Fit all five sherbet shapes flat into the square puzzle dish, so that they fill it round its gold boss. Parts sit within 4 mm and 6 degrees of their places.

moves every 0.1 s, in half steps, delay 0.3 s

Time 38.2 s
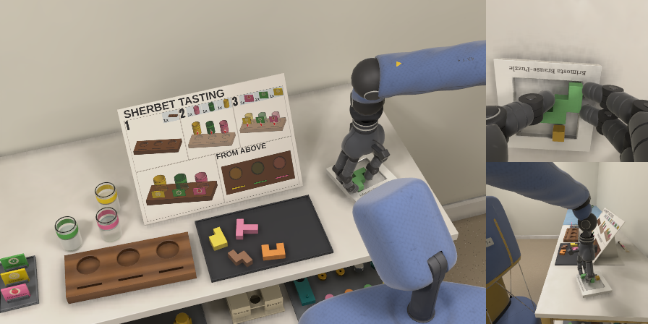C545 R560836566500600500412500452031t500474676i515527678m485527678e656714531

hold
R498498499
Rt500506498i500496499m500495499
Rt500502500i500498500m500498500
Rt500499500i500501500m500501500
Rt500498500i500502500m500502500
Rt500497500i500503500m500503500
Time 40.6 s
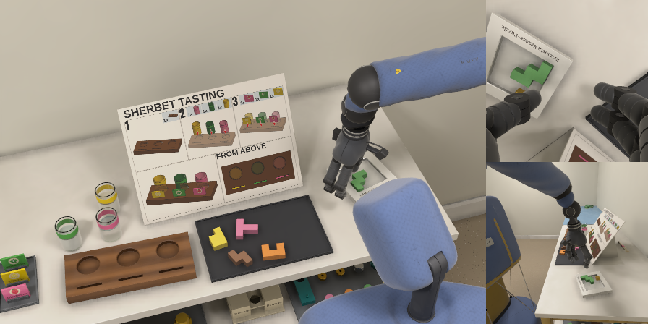C545 R546824554492598517454512412063t500457677i515542678m485542678e652700523

R439496444512416487500e457482499
R439498444510416483500e450486498
R438500446504416481500e441486500
R438500449499416477500e431486500
R438500449495418477500e424486500
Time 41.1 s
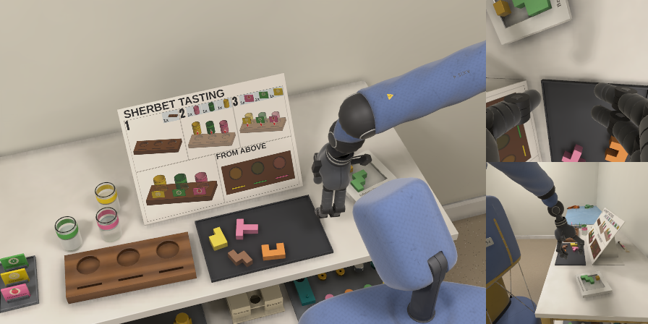C545 R531823540484596524528528408063t500456677i515542678m485542678e640694521

R437502447490418476500e415488498
R438506449489422477500e409492496
R438510449488428479500e406496494
R443516452487436483500e410502495
R449520458489444487500e419504496
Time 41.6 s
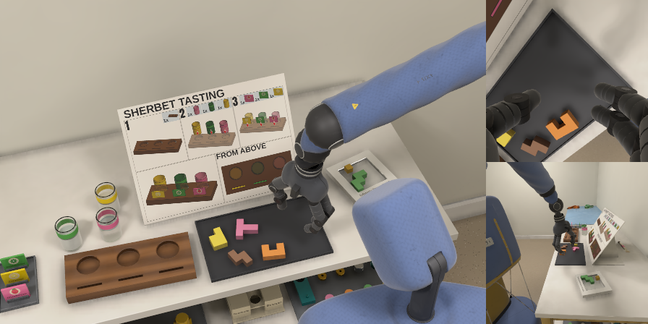C545 R515824526491599511588513454063t500456677i515542678m485542678e617689520

R463526469493458493500
R477528481497472498500
R490522490498482499500
R496514495
R500506497500496500500
